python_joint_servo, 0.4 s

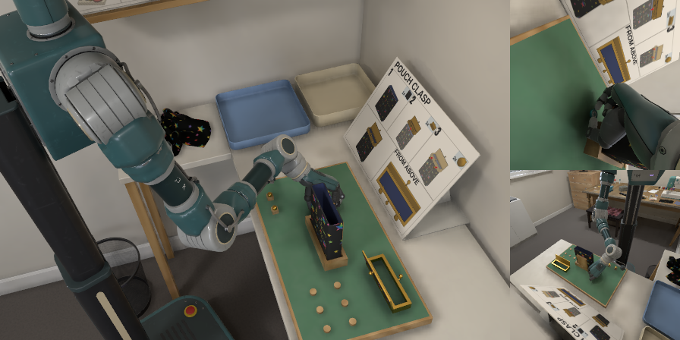R joints 13 12 -32 76 151 79 -130, 497 -203 36, -19 -43 -88, 91 -41 0, 8, tips 18 30 106, 18 62 108, 7 44 67, -10 42 60, -22 40 54. Torso joints 906. Base. Camera -58 -823 1066, 34 61 -72, 82 -57 -9
arm.servo_j([0.222, 0.213, -0.561, 1.332, 2.640, 1.382, -2.265])
arm.gripper.move(0.008)
arm.move_thumb(0.018, 0.030, 0.106)
arm.move_index(0.018, 0.062, 0.108)
arm.move_middle(0.007, 0.044, 0.067)
arm.move_ring(-0.010, 0.042, 0.060)
arm.move_little(-0.022, 0.040, 0.054)
torso.move(0.906)
base.move(0.000, 0.000, 0.000)

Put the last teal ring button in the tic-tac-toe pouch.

arm.servo_j([0.227, 0.210, -0.562, 1.361, 2.644, 1.416, -2.278])
arm.gripper.move(0.005)
arm.move_thumb(0.017, 0.032, 0.105)
arm.move_index(0.018, 0.059, 0.107)
arm.move_middle(0.007, 0.044, 0.068)
arm.move_little(-0.022, 0.040, 0.055)
